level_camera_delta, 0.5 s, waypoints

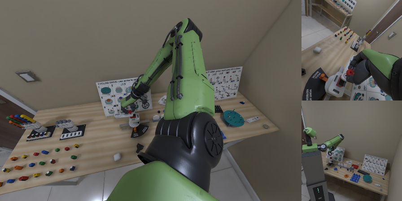R -141 561 378, 1 100 1, -98 1 -18, 18, tips 15 28 125, 23 63 125, 7 60 125, -10 43 56. Base. Head -58 50. Camera 773, 0 77 64, 100 0 0

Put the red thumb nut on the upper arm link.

R502503500501500499485t499507498i500498499m500495498r500500500 B500500500
